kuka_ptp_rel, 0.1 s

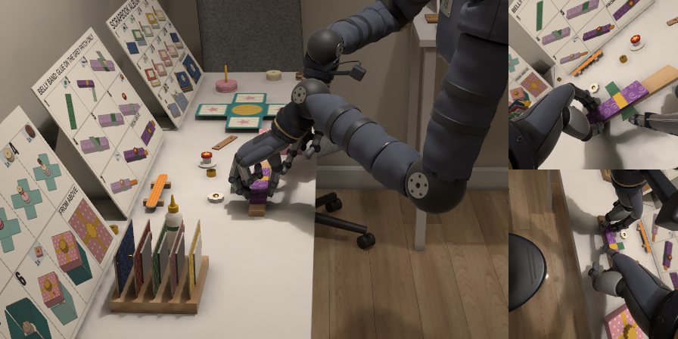R joints 23 47 -58 123 37 -73 18, 352 -147 47, -21 -21 -96, 68 67 -29, 0, tips 33 78 95, 27 145 96, 5 40 64, -10 37 59, -22 38 54. L joints 13 7 -48 101 -12 -79 49, 461 -4 30, 0 -2 -100, -100 2 0, 27, tips 16 -24 124, 23 -67 126, 6 -66 125, -10 -43 56, -22 -42 51. Torso joints 762. Camera 341 1471 740, 8 -91 -41, -100 -7 -3

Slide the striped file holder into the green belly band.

R: PTP_REL {A1 0.09, A2 -0.03, A3 -0.14, A4 -0.51, A5 0.23, A6 0.46, A7 -0.75}
L: GRIP(12.6)
